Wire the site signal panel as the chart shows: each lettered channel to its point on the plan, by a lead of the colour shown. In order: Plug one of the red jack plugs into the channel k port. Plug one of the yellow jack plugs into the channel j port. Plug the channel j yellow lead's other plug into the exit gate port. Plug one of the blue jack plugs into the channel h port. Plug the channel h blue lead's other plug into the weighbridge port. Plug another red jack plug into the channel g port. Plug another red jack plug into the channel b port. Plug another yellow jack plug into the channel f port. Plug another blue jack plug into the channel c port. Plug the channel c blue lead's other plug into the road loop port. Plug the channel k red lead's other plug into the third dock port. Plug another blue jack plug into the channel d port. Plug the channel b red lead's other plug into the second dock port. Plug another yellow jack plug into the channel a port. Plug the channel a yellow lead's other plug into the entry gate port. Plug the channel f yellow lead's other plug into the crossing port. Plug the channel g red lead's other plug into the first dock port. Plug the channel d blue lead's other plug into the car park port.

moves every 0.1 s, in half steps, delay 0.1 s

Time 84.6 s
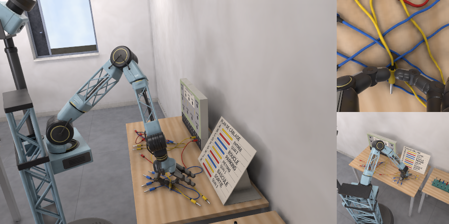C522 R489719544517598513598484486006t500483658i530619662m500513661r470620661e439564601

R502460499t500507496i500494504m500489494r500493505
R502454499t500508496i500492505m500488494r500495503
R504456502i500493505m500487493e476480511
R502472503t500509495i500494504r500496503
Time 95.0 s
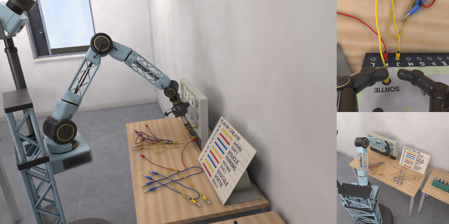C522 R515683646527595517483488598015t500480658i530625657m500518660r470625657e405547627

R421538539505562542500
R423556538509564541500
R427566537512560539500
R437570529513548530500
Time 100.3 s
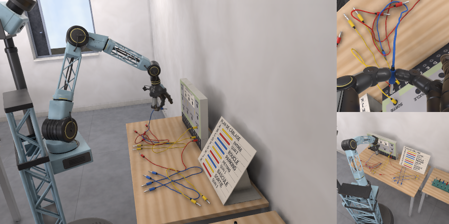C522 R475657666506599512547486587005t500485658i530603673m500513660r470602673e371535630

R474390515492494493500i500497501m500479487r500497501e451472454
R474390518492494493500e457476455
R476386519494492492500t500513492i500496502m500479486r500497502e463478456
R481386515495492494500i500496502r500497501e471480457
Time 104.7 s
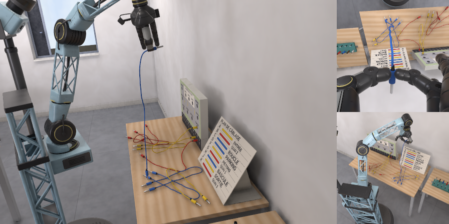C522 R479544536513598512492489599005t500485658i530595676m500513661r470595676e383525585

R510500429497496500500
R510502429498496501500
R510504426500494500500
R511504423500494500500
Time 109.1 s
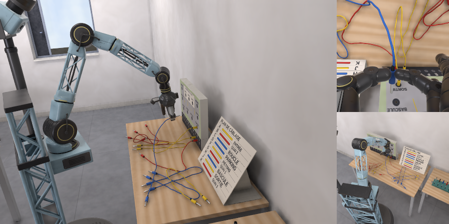C522 R495663629512599511480491597005t500485658i530595676m500513661r470595676e390532610

R509580577495500497500
R513586579495500497500
R519590576496500495500
R526592571496500495500e541562572
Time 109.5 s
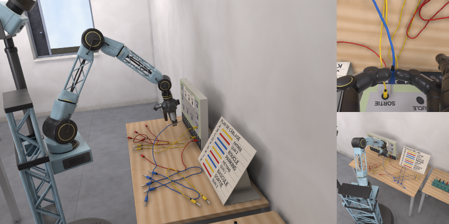C522 R497680645514599507480496598005t500485658i530595676m500513661r470595677e397541624

R535594561e547570570
R540598558498498497500
R543596548
R541588542499500496500
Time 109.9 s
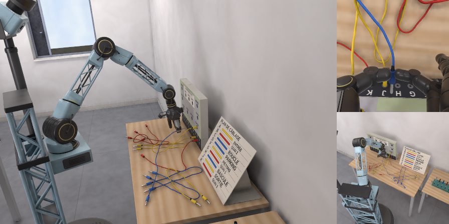C522 R503699658515599504479499598005t500485658i530595676m500513661r470595677e407556638

R542566531
R542542521
R535518508
R522506506t500514492m500479487
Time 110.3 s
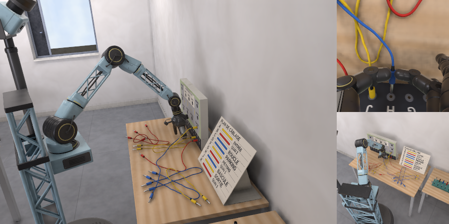C522 R512714665517599503479500598005t500485658i530595676m500513661r470595677e416568645

hold
hold
hold
hold
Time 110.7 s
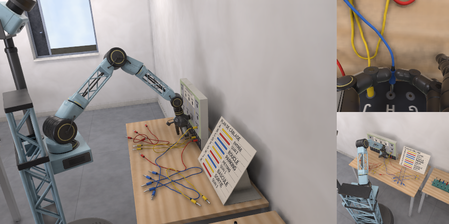C522 R515715666517598504480500598005t500485658i530595676m500513661r470595677e418570645

R503500500500500500500
R506498501500502500500
R508498501
R511500501500502500500
R513500500
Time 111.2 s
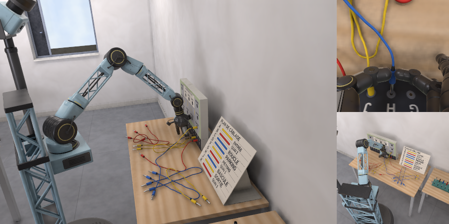C522 R515714666517598504481500598005t500485658i530595676m500513661r470595677e418570646

R511498501
R510494500500498497500
R507490499500496497500
R507488499500496497500
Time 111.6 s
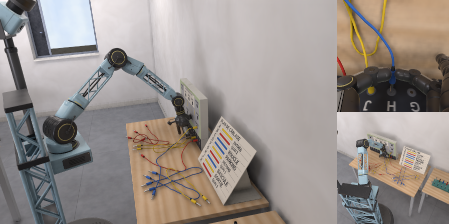C522 R517714666518598503481500598005t500485658i530595676m500513661r470595677e418571646

R507486499502496496500m500477486e493494501
R510488500501494494500e494494499
R510490500502492493500
R512494499502490493500
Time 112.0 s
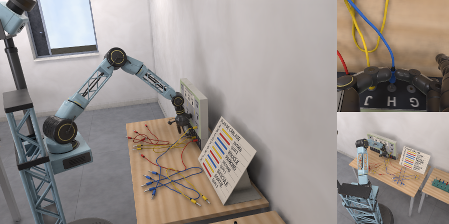C522 R518712666520598504479500598005t500485659i530595676m500513662r470595677e418570646

R513498500502492493500
R513498500501494494500
hold
hold
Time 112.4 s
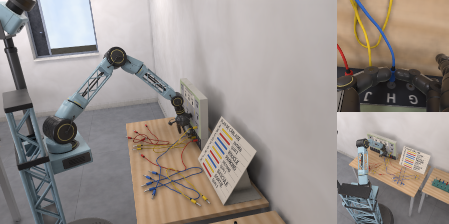C522 R519712666523597506474500596005t500485659i530595676m500513662r470595677e418569644

hold
R503500500t500513491i500502499m500479486r500503498
R500502500t500507495i500514492m500487492r500514492
Rt500500498i500521488m500498497r500520489
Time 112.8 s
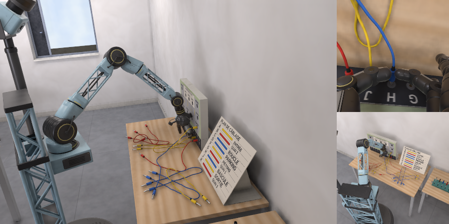C522 R520712666523597506473500596005t500485659i530595676m500513662r470595676e418569643

R499500498t500498499i500521487m500502499r500521487
R496502498t500498499i500517487m500502499r500516489
R494502499497500500500t500498499i500511491m500502499r500510491
R490502500495500497500r500505495
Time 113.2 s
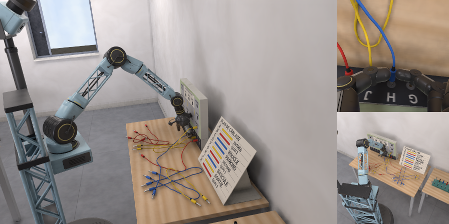C522 R519712666523597506473500596008t500484658i530618662m500515660r470618663e418568643

R487504500493500495500t500502500r500504496
R484506500492500496500t500505500
R489508499491500495500
R493510501491500495500t500504500
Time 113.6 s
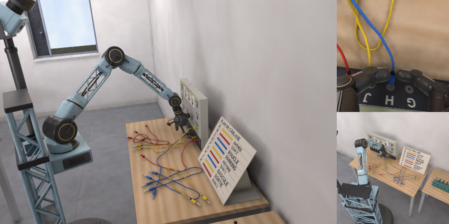C522 R517712666526597502473505596008t500484658i530625657m500516660r470624657e415569647

R498506501493500495500t500499500
R504504502t500501499i500497502m500495498r500498502
R507504502t500506496i500494505m500488494r500495504
R514500502t500511493i500493506m500482490r500493506
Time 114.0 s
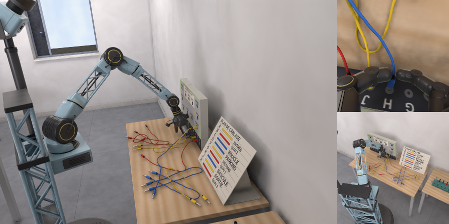C522 R516714666528596498473510596006t500486657i530624657m500515659r470624657e412571651

R521498501t500511493i500492506m500483490r500492506
R530496502t500511494i500492506r500492506
R532496505i500492506r500492506
R533496507i500492505r500492505
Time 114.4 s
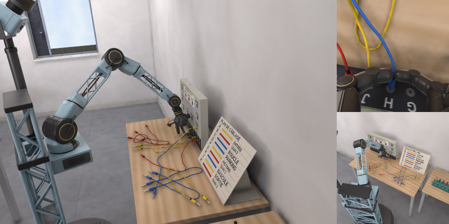C522 R519714666528596497473510596000t500488656i530615665m500512657r470616664e413572652

R528500506i500493504r500493504
R525500506t500506497i500500499m500488495r500501500
R525500506t500499500i500511492m500497499r500510494
Rt500494502i500517488m500503502r500513491
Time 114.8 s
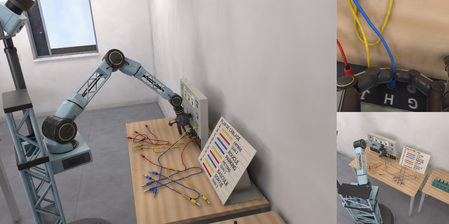C522 R521714667529596497475511596000t500489656i530607670m500512658r470608669e414574652

Rt500494502i500514490m500504502r500512490
Rt500494502m500504502
R521500501t500493503
R513500497501496502500t500493503i500501499m500501501
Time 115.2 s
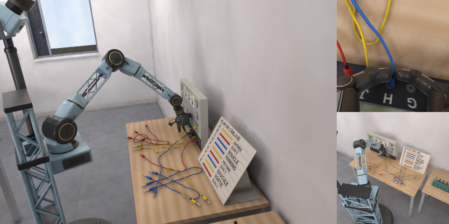C522 R521714667529596497475511596006t500486656i530624658m500515660r470623658e414574653

R503498495t500493503
R502500493t500493504
R503502495
Rt500494503
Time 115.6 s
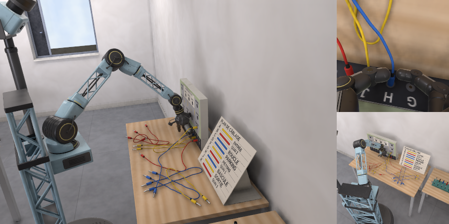C522 R521713667529596497474511596010t500483657i530625657m500516660r470625657e413573652

R503504498
Rt500493503m500501500
R502502496t500492503m500502500
R498498494t500492502e500496497
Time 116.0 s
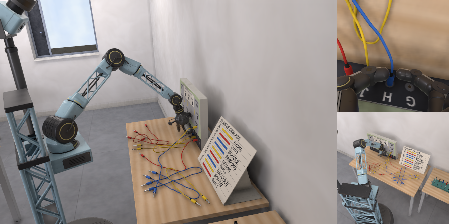C522 R521713667529596497474511596012t500481658i530625657m500516660r470625657e413573652

R491484492
R483468491501502502500
R468448482502508503500t500500499m500502499
R455438469501514504500t500503499
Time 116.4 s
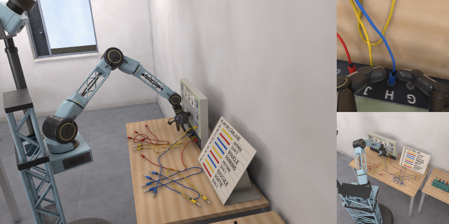C522 R519710666529596497474511596020t500474660i530625657m500518661r470625657e411570652

R454434445502520506500t500504499m500502500
R456438425503526508500t500503499e459446471
R458444411503530508500
R455448411502530509500
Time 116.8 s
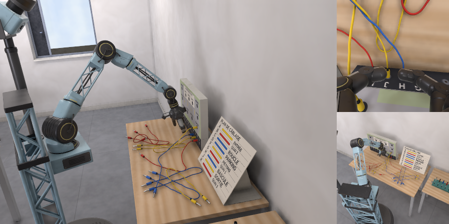C522 R510697656525597496486508599019t500477658i530625657m500520660r470625657e402559646

R455454403502532509500
R460462397503532510500
R463476392505534509500
R468486391505534509500e496476462
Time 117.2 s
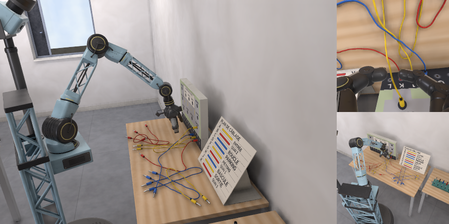C522 R500688637519598494508505600019t500477658i530625657m500520660r470625657e396549637

R469496389505534509500e504482466
R470504391506534508500e511486466
R474514393506534508500
R477522393506534508500
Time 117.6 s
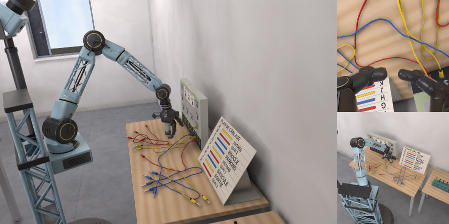C522 R493686615513599495531501595019t500477658i530625657m500520660r470625657e397544629

R477528396508534507500
R477530396509536505500
R474526399509536505500e536502462
R473522401509536505500
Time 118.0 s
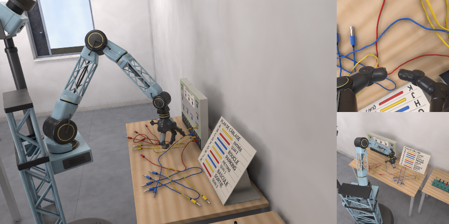C522 R488692594507600499554497584019t500477658i530625657m500520660r470625657e403543620

R473518407509536505500
R474514411510538503500
R469508415510538503500
R464500419511536501500e513492452
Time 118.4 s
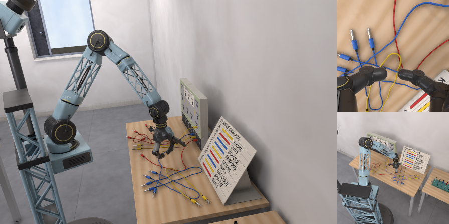C522 R483696574505600504574494567019t500477658i530625657m500520660r470625657e410543611

R464498419511536501500e511492453
R464500419511536501500e513494449
R468502413513536500500e516496446
R470502409512536499500e520498444
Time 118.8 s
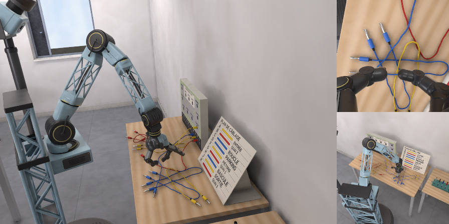C522 R475696558506599511589490545019t500477658i530625657m500520660r470625657e412541601

R474504409512536499500e523502441
R475510413510532497500e527506443
R481530431508524497500e537518450
R490546455504516499500
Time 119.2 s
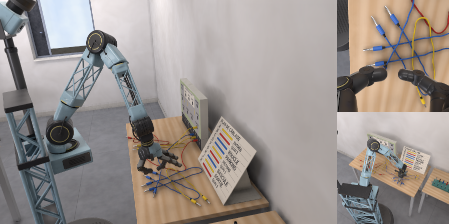C522 R469697540511598517597485521019t500477658i530625657m500520660r470625657e417542589

R497550480503510500500
R501540494500504500500
R500522500
hold
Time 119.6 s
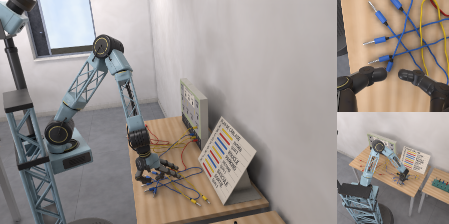C522 R468706534513597519598485512019t500477658i530625657m500520660r470625657e425547582

hold
hold
R499516498500504500500
R500534497500508500500
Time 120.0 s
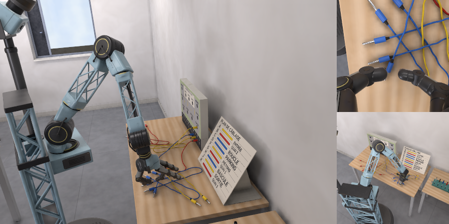C522 R468707534513597518598484513019t500477658i530625657m500520660r470625657e425547582

R502550496500510500500
R505554496500510500500e541536491
R503546498500508500500
R502532499
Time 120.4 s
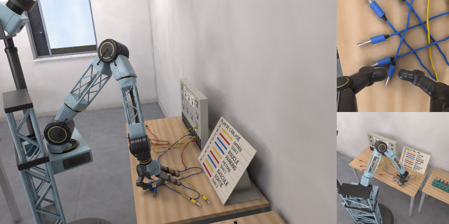C522 R468716533514597518599485506019t500477658i530625657m500520660r470625657e432553580

R499514498
hold
hold
Rt500501500m500498500
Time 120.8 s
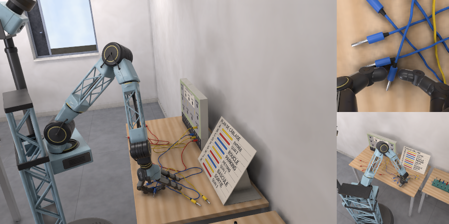C522 R469720533514597517599485505019t500477658i530625657m500520660r470625657e435556579

Rt500505500m500495500
Rm500495500
Rt500505500m500495500
Rt500504500m500495500
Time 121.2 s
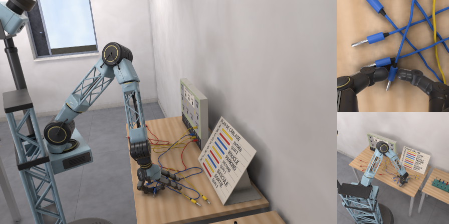C522 R469720533514597517599485505012t500480658i530625657m500516660r470625657e435555579

Rt500504500m500495500
Rt500501498i500499501m500496497r500499501
Rt500505495i500494505m500488492r500496504
Rt500510493i500493506m500481487r500493506
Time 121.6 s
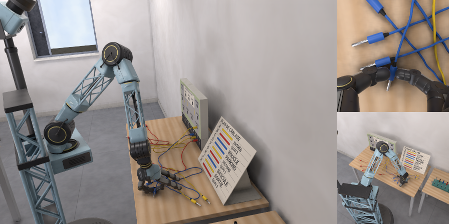C522 R469720533514597517599485505008t500483659i530625657m500514661r470624657e435555579

Rt500511493i500492506r500492506
R500498500t500512494i500492506m500481489r500492506
R498492501i500492506r500492506
R498484501t500512493i500492505m500480488r500492505
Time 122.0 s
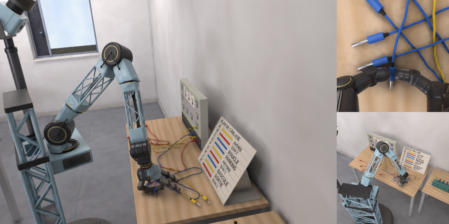C522 R469720533514597517599485505006t500483657i530616664m500513659r470616664e435555579

R499472498i500492505r500492505
R498462497i500492505r500492505
R499456498i500492505r500492505
R498458501i500492505r500492505
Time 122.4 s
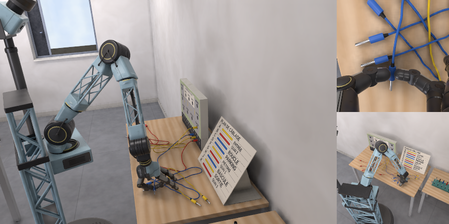C522 R468715533514597517599485505006t500484658i530606670m500513660r470607670e431552580

R500474500i500493504r500491504
R499490498
hold
hold
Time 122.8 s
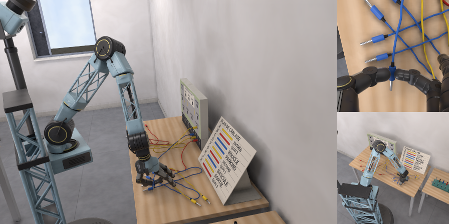C522 R468709533514597517599485505006t500484658i530598675m500513660r470596675e427548581

hold
R507496515497498500500e496500518
R516490533497494500500e490496533
R523484558496490501500
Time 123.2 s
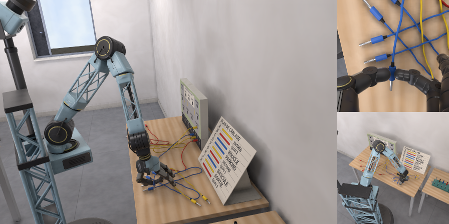C522 R469709534514598517599485506006t500484658i530597676m500513660r470595676e427548582

R530482573493486501500
R534486585491484502500
R535490587491482502500
R537492586493482501500e481502563
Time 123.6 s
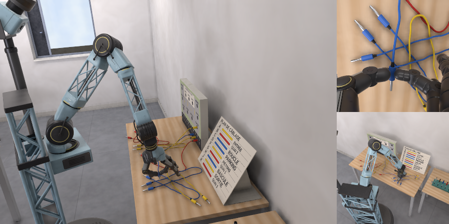C522 R475706549512598513598486516006t500484658i530597676m500513660r470595676e422546593

R537492586493482501500e484504564
R539496589493482501500e485508562
R540502590494482499500e489512560
R538510590494482499500
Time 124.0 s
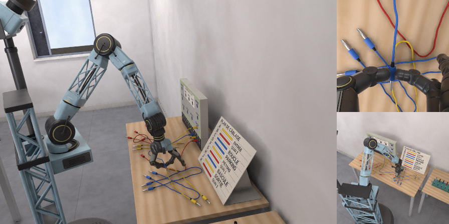C522 R483705567510599509595488529006t500484658i530597676m500512660r470595676e419547606

R535518587494482499500
R534522582493482498500
R532526574494484499500
R526528559496488498500
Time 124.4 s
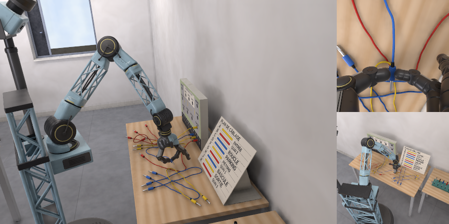C522 R491708584509599506590489542006t500484658i530597676m500512660r470595676e419552618

R517536538499492498500e517528528
R508538517e521524514
R500540503t500509495m500485491e523520500
R498534497t500503498m500494497e521514491
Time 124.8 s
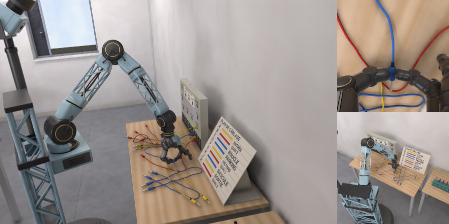C522 R494716591509599505588490546006t500484658i530597676m500512660r470595676e422558624

R498524497t500499500m500500501e515510493
R498512501m500501500e508504497
R498506501t500499500e504502499
Rt500498500m500502499e502500499
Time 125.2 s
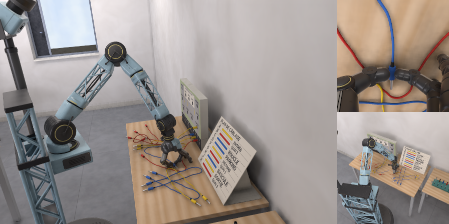C522 R494720591509599505588489546007t500483658i530597676m500513660r470595676e425560623

Rt500496500i500502499m500504500r500502499
R501502502t500494500i500510494m500507500r500506497
R500500503t500499500i500514492m500502500r500514493
R500490503t500498500i500516490m500503500r500518490
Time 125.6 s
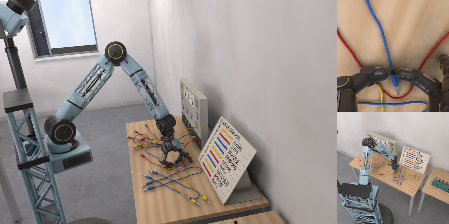C522 R494720591509599505588489546016t500479658i530602673m500518660r470599674e426560623

R498474501i500515490r500518489
R500454497t500499500i500512491r500513491
R502442496i500509493r500510492
R502450499
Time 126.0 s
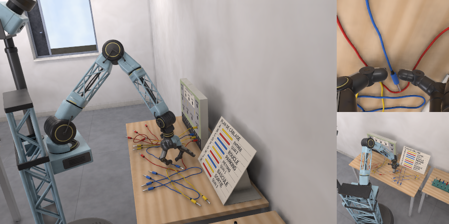C522 R494714591510599505588489546018t500478657i530620661m500519660r470619662e422557623

R501464502498500501500i500503497r500504496
R500484500
hold
Ri500501499r500501499
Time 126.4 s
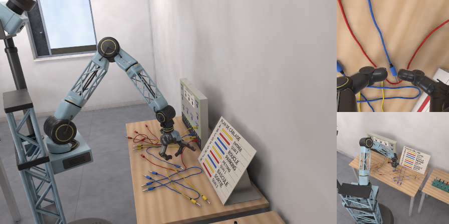C522 R494708591509599505588490546018t500478657i530624658m500520660r470624657e418553623

R500500500
R500498500t500501501m500499500
R503494498502494499500t500502500i500499501m500497499r500499501
R505490493502486499500t500501500i500501500m500499500r500501500
R507480489502476496500
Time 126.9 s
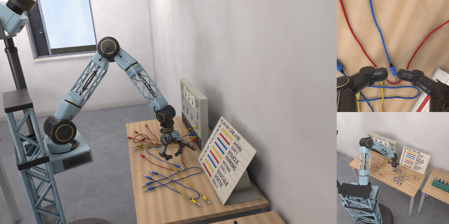C522 R494707591509599505587489549016t500479658i530624657m500518660r470624657e417553622

R507472487502468496500e494478467
R511468481502464496500e498480461
R515476483503464498500e504484459
R513500487503472498500e517498466
